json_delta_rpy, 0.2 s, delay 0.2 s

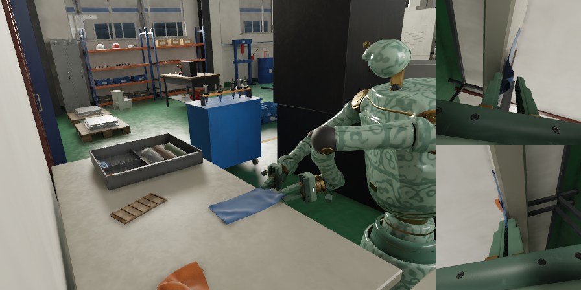R 593 -15 3, 59 80 -13, -8 -11 -99, 3. L 523 74 16, 94 31 -14, 13 4 99, 24. Base. Camera 699 1060 570, 7 -94 -32, -100 -5 -7

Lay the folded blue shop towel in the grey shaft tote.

{"right": {"grip": 0.00}, "left": {"position": {"x": 0.1, "y": -0.6, "z": -1.3}, "grip": 0.12}}
